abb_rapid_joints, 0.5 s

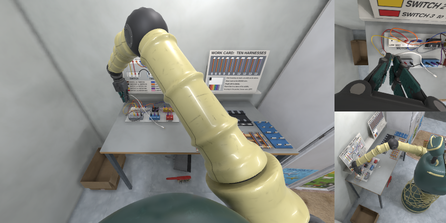R joints 127 -14 14 65 -9 -61 58, 906 52 164, 3 -7 -100, -56 -83 5, 8. Torso joints 580. Base. Head -18 40. Camera 131 -26 639, 73 -24 -64, -31 -95 0
MoveAbsJ [126.8,-13.9,14.1,65.4,-8.7,-60.5,57.6], vmax, fine, tool0;
g_MoveTo 8.0;
Set_torso [580.5];
Set_base [0.0,0.0,0.0];
Set_head [-18.1,40.0];

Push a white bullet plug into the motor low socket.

MoveAbsJ [126.8,-13.8,14.2,65.5,-8.7,-60.4,57.5], vmax, fine, tool0;
g_MoveTo 0.0;
Set_base [0.0,0.1,0.0];
